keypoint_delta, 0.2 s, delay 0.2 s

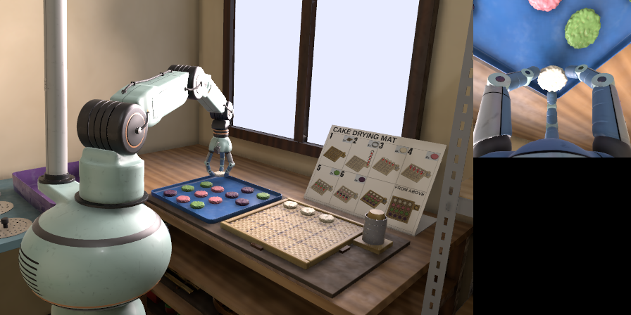R -56 494 1573, -1 100 0, -81 -1 59, 46, tips 0 -30 146, 27 16 147, -27 15 146. Base. Camera 1349, 1 26 96, 100 -2 0

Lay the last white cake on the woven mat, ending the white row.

R500484500488500509512500491t500508497i489494496m511494496 B500500500
